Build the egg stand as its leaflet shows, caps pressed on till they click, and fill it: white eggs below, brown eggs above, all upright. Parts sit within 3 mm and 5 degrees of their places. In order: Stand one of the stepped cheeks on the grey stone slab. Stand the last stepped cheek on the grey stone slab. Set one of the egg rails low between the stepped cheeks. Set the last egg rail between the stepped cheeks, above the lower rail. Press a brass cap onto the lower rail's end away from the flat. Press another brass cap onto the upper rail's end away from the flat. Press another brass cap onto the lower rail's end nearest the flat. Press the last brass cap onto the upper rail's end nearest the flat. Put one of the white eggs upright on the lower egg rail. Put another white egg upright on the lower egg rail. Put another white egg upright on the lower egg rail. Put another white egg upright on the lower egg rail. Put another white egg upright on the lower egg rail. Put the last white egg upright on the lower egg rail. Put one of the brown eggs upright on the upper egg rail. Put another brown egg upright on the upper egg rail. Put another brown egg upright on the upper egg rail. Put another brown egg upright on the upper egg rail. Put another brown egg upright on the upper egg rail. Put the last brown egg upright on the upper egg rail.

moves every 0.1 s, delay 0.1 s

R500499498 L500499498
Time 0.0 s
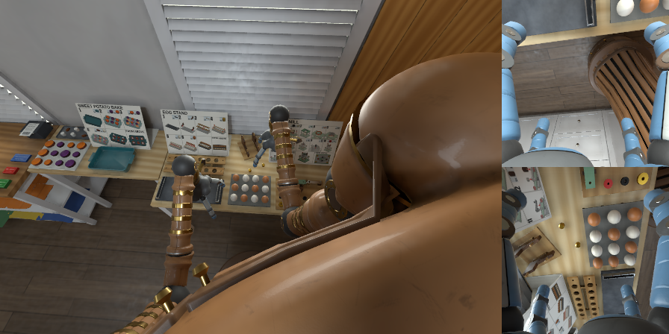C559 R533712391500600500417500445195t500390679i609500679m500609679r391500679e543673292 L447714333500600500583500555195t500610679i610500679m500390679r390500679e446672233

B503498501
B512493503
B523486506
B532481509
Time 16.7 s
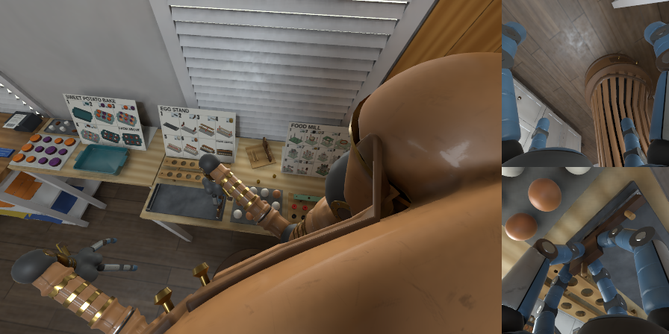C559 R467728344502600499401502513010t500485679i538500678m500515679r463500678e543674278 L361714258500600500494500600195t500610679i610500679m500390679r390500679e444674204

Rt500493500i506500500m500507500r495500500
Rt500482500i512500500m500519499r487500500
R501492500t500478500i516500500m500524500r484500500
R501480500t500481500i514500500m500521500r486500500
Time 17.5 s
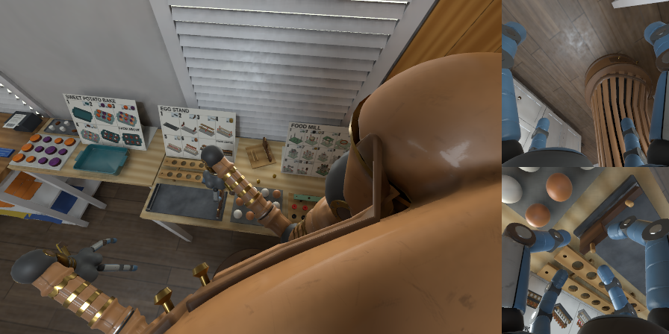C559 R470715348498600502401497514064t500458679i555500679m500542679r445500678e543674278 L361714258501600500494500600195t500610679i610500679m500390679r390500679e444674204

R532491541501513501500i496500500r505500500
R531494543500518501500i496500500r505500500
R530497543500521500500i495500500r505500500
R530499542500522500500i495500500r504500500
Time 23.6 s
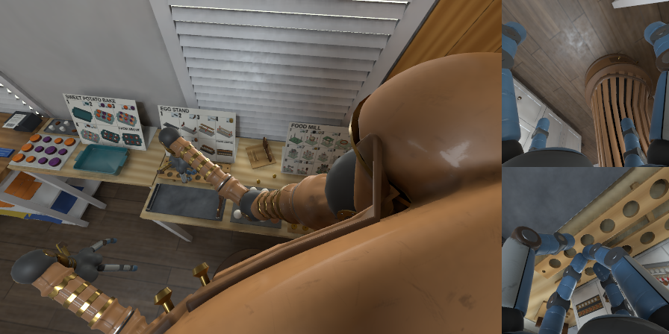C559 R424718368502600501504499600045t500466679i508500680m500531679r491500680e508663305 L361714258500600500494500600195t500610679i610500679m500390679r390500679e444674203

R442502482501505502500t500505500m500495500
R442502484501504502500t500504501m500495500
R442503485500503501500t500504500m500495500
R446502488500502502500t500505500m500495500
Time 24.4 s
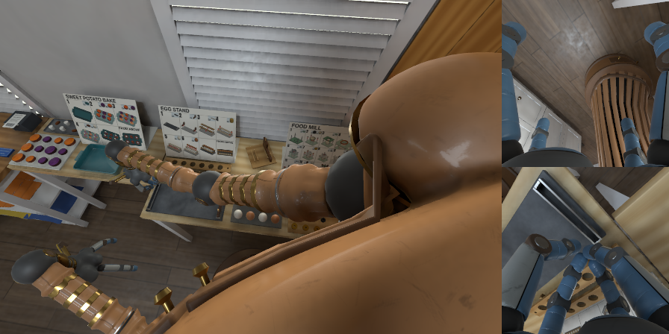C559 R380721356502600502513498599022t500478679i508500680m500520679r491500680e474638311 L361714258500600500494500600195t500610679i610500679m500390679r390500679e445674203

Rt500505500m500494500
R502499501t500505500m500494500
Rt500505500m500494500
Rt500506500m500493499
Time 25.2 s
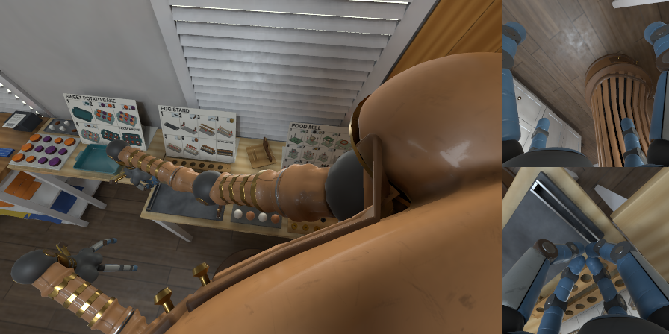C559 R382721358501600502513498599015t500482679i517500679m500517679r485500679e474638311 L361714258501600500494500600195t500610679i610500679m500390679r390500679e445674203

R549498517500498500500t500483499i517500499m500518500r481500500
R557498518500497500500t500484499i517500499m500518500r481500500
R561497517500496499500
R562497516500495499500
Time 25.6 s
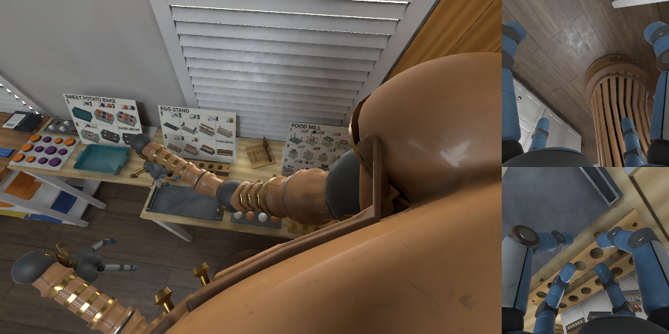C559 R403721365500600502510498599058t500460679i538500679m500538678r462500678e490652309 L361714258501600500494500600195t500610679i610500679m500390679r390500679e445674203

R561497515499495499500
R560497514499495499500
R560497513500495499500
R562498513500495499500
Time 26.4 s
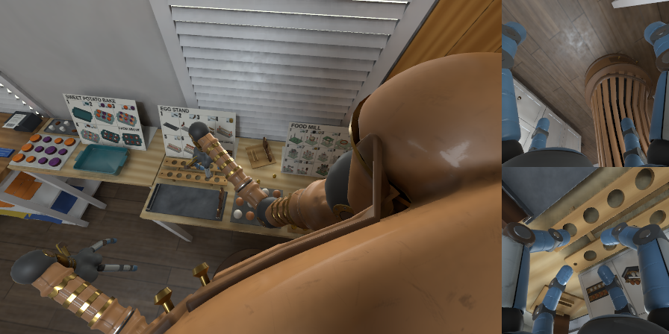C559 R456718377499600501494499600066t500457679i543500679m500542679r457500678e522669300 L361714258501600500494500600195t500610679i610500679m500390679r390500679e444674203

R560498520500495499500
R560498523499495499500
R558497526499495499500
R556498528500495499500
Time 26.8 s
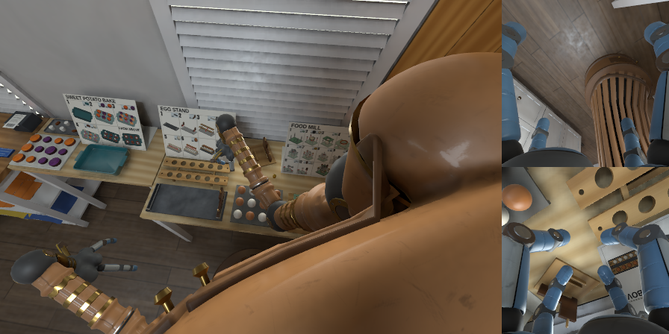C559 R482717386500600500485500599066t500457679i543500679m500543679r457500678e531671298 L361714258500600500494500600195t500610679i610500679m500390679r390500679e444674204

R553497531500495499500
R550496535500495499500
R547496538500495499500
R543497542500496499500
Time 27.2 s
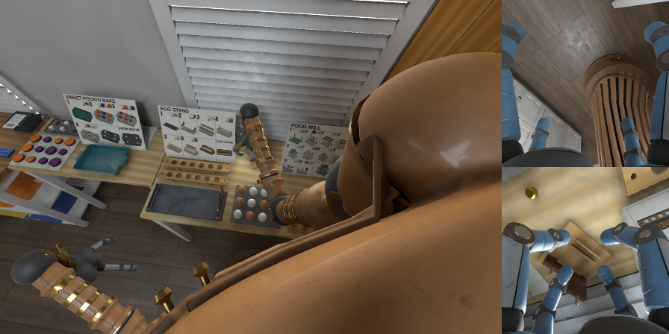C559 R505716400500600499477501597066t500457679i543500679m500543679r457500678e534670303 L361714258500600500494500600195t500610679i610500679m500390679r390500679e444674204

R540498545501497500500
R535499544
R528500539501499499500
R519501529
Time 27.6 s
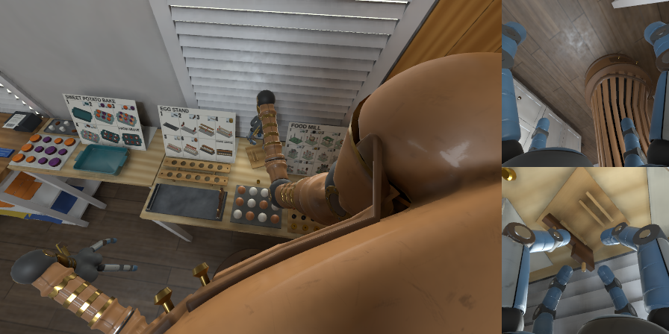C559 R522716419499600499473501596066t500457679i543500679m500543679r457500678e534666316 L361714258500600500494500600195t500610679i610500679m500390679r390500679e444674203

R511502518
R504501508
hold
Rm497505501
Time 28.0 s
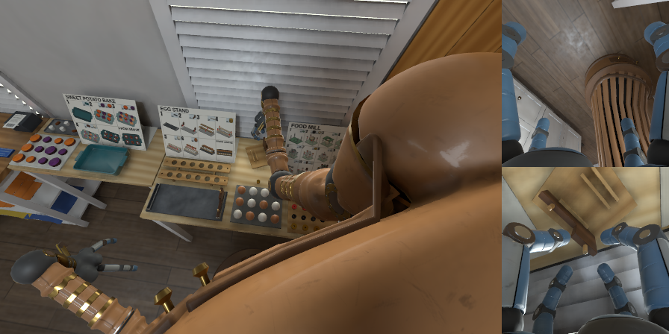C559 R526717426500600500472500596062t500457679i543500679m502539678r457500678e534662324 L361714258500600500494500600195t500610679i610500679m500390679r390500679e444674203

Rm497505501
R500501501m496506501
R501508501500502501500m496506501
R502517500m496507501
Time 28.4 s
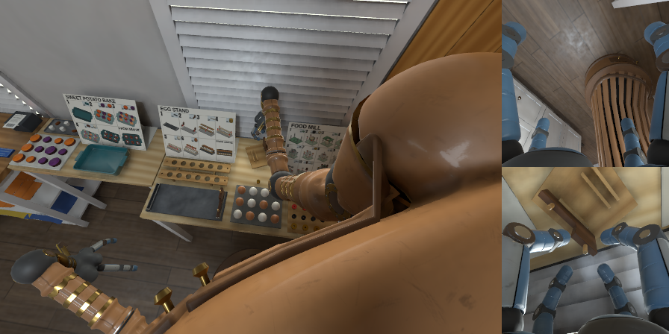C559 R526717426500600501472499596063t500457679i543500679m502540678r457500678e534663323 L361714258500600500494500600195t500610679i610500679m500390679r390500679e444674204

R502523501498502500500m496507501
R501523502m497506501
R501519502
R501514501m497506501
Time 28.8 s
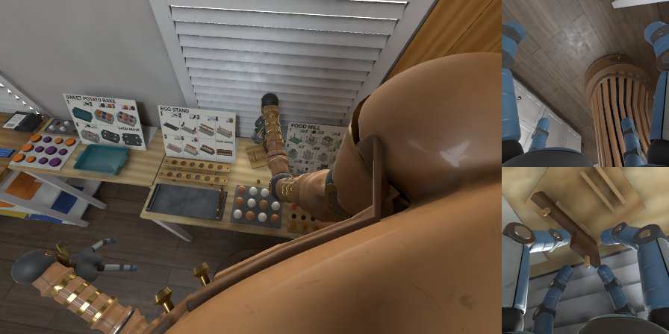C559 R527726426500600501472499596065t500457679i543500679m500542679r457500678e534663322 L361714259500600500494500600195t500610679i610500679m500390679r390500679e444674204

R500507501m497506501
hold
Rm497506500
hold
R500500502t500503500i497500500m499498500r502500500
Rt500504500i495500500m500496500r504500500
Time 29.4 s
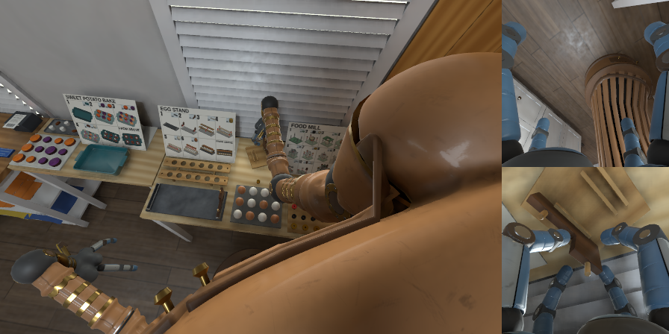C559 R527729426500600501472499596066t500457679i543500679m500542679r457500678e535664322 L361714258500600500494500600195t500610679i610500679m500390679r390500679e444674204

Rt500504500i495500500m500495500
Rt500504500i495500500m500495500r504500500
Rt500504500i495500500m500495500r504500500
Rt500499500i495500500m499500500r504500500
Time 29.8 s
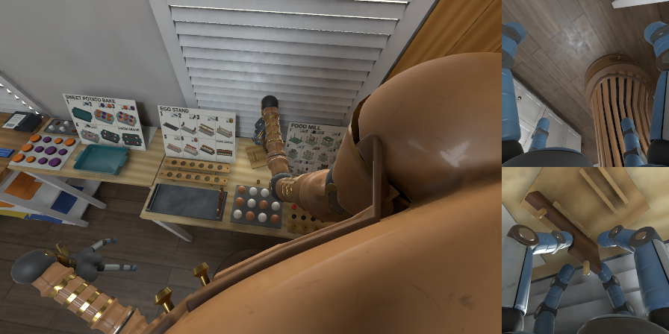C559 R527729426500600500473500596055t500462679i537500679m501536679r462500678e534663322 L361714258500600500494500600195t500610679i610500679m500390679r390500679e444674203

R500497499t500499500i495500500r504500501
R500489499i495500500r504500501
R499481500i495500500r505500500
R499478500i495500500r506500500
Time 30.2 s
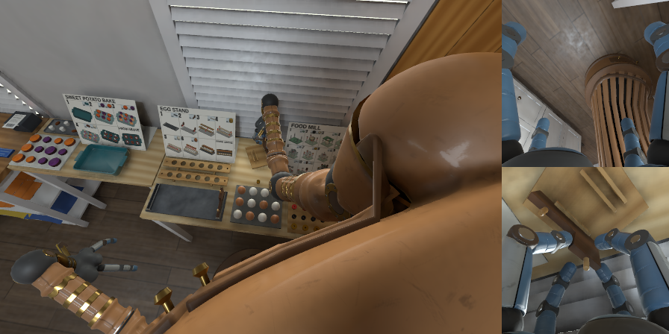C559 R527726426500600500473501596056t500461679i531500679m500536679r466500679e534663322 L361714258500600500494500600195t500610679i610500679m500390679r390500679e444674203

R500480500i495500500m500501500r506500500
R500488500i494500500r506500500
Ri494500500r506500500
Ri494500500r506500500
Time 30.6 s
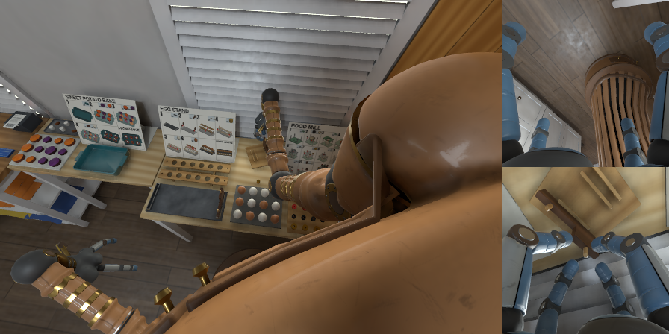C559 R527720426500600500473500596055t500461679i525500679m500535679r473500679e534663323 L361714258500600500494500600195t500610679i610500679m500390679r390500679e444674203

R500499499i494500500r506500500
Ri494500499r506500499
Ri494500499r507500499
Ri494500500r506500500
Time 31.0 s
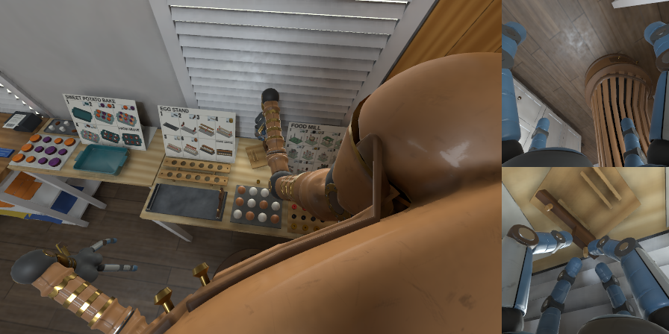C559 R527720426500600500473501596055t500461679i518500679m501536679r480500679e534663323 L361714258500600500494500600195t500610679i610500679m500390679r390500679e444674203

Ri495500500r505500500
Ri495500500r506500500
Ri494500500r506500500
Ri494500500r506500500
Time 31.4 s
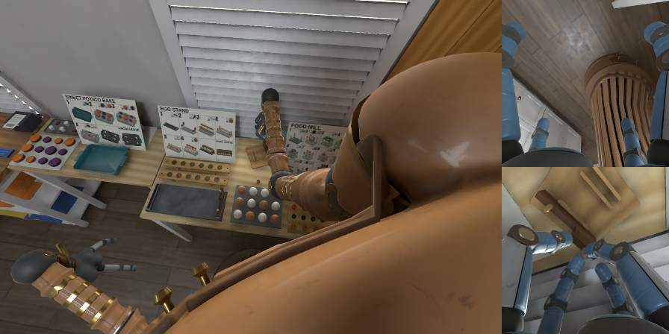C559 R527720426500600500473501596055t500461679i512500679m500536679r486500680e534663323 L361714258500600500494500600195t500610679i610500679m500390679r390500679e444674203

Rt500504498i494500496m500495498r506500496
Rt500511496i485500489m500485494r516500489
Rt500517493i476500482m500477489r525500482
R501499499t500515494i474500482m500479490r526500482
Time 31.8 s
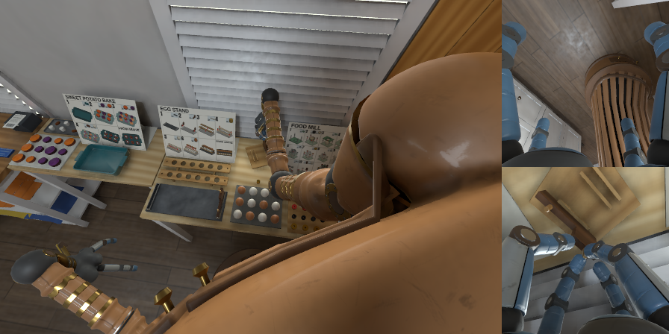C559 R527720426500600499473501596038t500469676i511500679m500526675r489500679e534663323 L361714258500600500494500600195t500610679i610500679m500390679r390500679e444674203

Rt500508496m500488494
Rt500502499m500497499
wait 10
Rt500498501i480500485m500502501r520500485
Rt500489504i501500495m500513506r500500495
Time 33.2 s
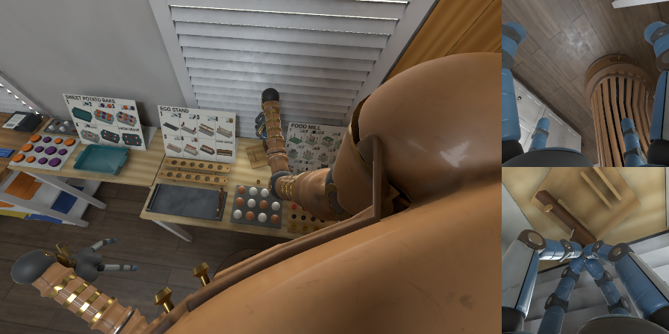C559 R527720426500600499474501596013t500480671i510500678m500513669r489500678e534663323 L361714258500600500494500600195t500610679i610500679m500390679r390500679e444674203

Rt500480506i528500502m500526509r473500502
Rt500480506i534500503m500528509r467500503
Ri530500503r470500503
Ri514500500m500511502r486500500
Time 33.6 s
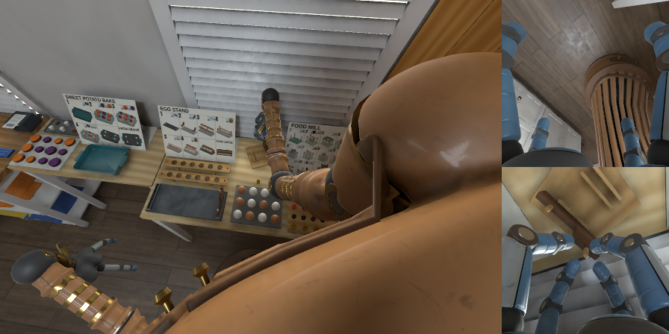C559 R527720426500600499474501596053t500461677i530500679m500533677r470500679e534663323 L361714258500600500494500600195t500610679i610500679m500390679r390500679e444674203

Rm499509501
Rm499509501
Rm499509501
Rm499509501
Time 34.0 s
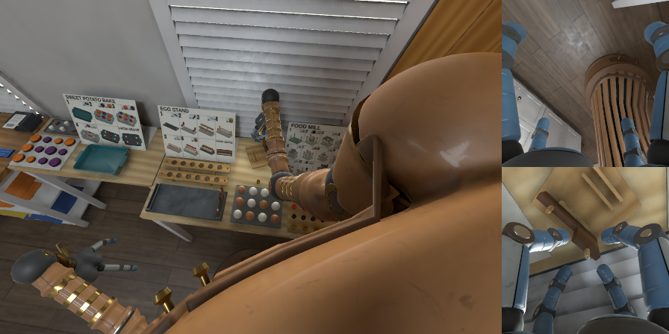C559 R527720426500600499473501596064t500456679i544500679m501540678r456500679e534663323 L361714258500600500494500600195t500610679i610500679m500390679r390500679e444674204

Rm499509501
Rm499509501
Rm499509501
R499503503m499509501
R498513504m499509501
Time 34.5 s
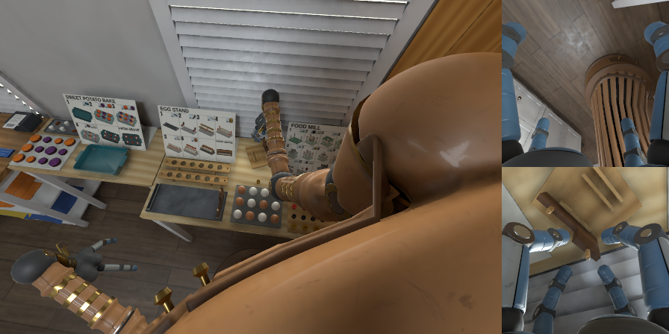C559 R527721426500600500473500596066t500456679i544500679m500542679r456500679e534663323 L361714258500600500494500600195t500610679i610500679m500390679r390500679e444674204

R499520503m499509500
R501520503m498509500
R501515503498500500500
Rm496507501
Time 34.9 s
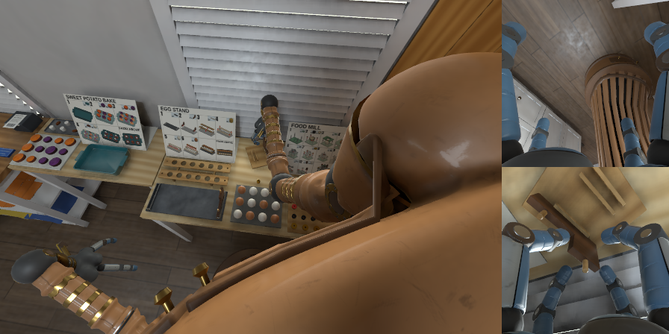C559 R526728426500600502472499596069t500456679i544500679m502545678r456500679e535664322 L361714259500600500494500600195t500610679i610500679m500390679r390500679e444674204

R502502503
hold
Rm496505501
Rt500505500i495500500m498496500r505500500
Rm498495500
Rt500505500i495500500m499494500r505500500
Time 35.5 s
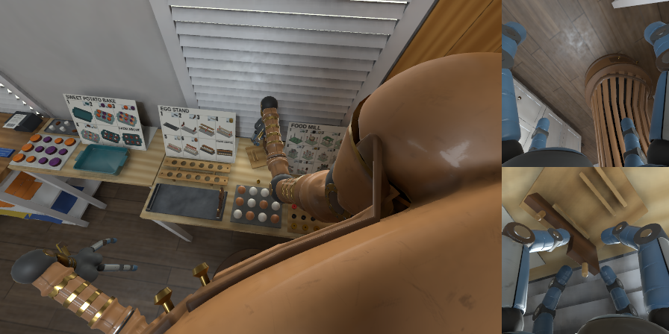C559 R526729426500600502471498596069t500457679i543500679m501545679r457500679e535664321 L361714259500600500494500600195t500610679i610500679m500390679r390500679e444674204

Rt500505500i495500500m499495500r505500500
Rt500505500i495500500m499495500r505500500
Rt500505500i495500500m499495500r505500500
Rt500500499i495500500m499500500r505500500
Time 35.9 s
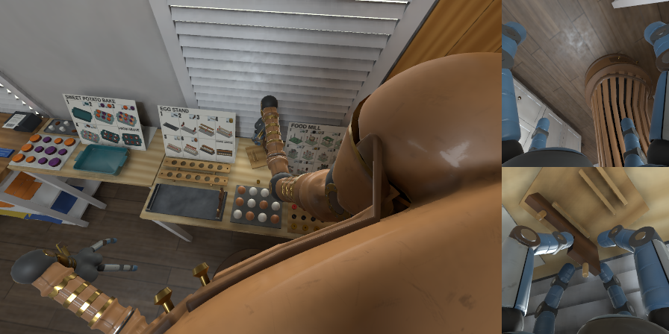C559 R526729426500600500472500596055t500463679i537500679m501538679r463500679e534663322 L361714258500600500494500600195t500610679i610500679m500390679r390500679e444674203

Rt500499499i495500500r505500500
Ri495500500m499500499r505500500
Ri495500500r505500500
Ri495500500r505500500
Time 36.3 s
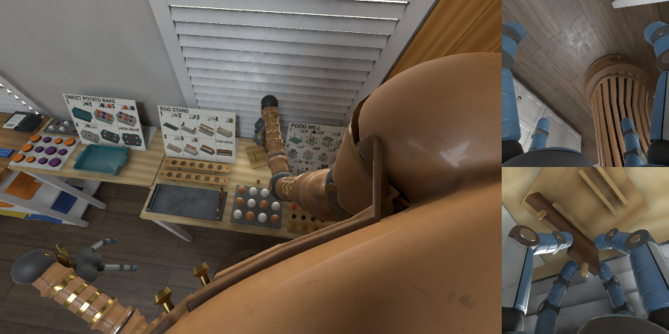C559 R526729426500600500473500596055t500462679i531500679m501537679r469500679e534663323 L361714258500600500494500600195t500610679i610500679m500390679r390500679e444674203

Ri495500500r506500500
Ri494500500r506500500
Ri494500500r506500500
Ri494500500r506500500
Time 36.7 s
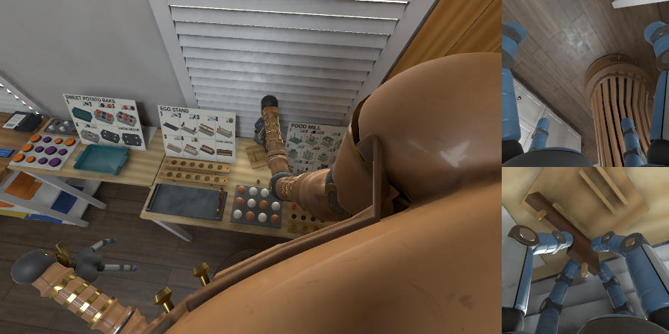C559 R526729426500600500473500596055t500462679i525500679m501537679r476500679e534663323 L361714258500600500494500600195t500610679i610500679m500390679r390500679e444674203

Ri494500500r506500500
Ri494500499r506500499
Ri494500499r506500499
Ri494500500r506500500
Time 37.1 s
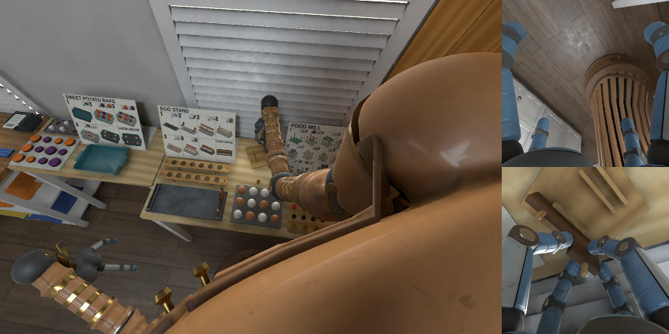C559 R526729426500600500473500596055t500462679i518500679m501537679r482500679e534663323 L361714258500600500494500600195t500610679i610500679m500390679r390500679e444674203

Ri495500500r501500500
R500496500i495500500
R500492500t500508497i488500493m499488495r513500492
R501487500t500518492i476500483m499475488r527500482
